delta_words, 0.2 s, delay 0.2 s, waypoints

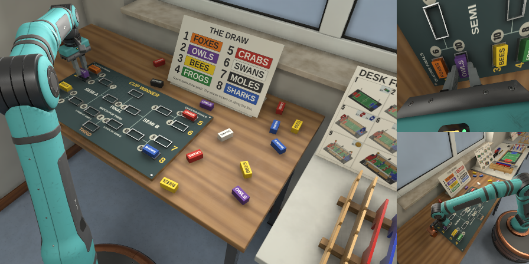R -475 699 1045, 0 100 0, -58 0 -81, 23. Camera 1556, 0 71 70, 100 0 0

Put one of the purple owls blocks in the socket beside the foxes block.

R down 6 close 23
